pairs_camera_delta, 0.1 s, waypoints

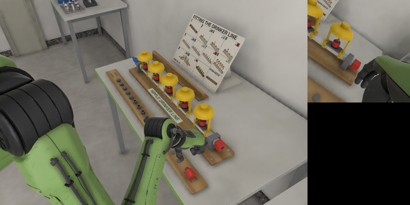R 120 171 821, 10 75 65, 87 -38 30, 48, tips 15 15 124, 24 78 125, 6 78 125, -10 40 66. Base. Camera 786, -7 -77 -63

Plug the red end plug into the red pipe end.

position x=+11 y=+65 z=+39 rotation rx=-1.8 ry=-1.3 rz=+3.6 grip=+1 thumb thumb_x=+0 thumb_y=-1 thumb_z=+0 index index_x=+0 index_y=+0 index_z=+0 ring ring_x=+0 ring_y=+0 ring_z=+0 | base forward=+0 left=+0 turn_left=-0.1
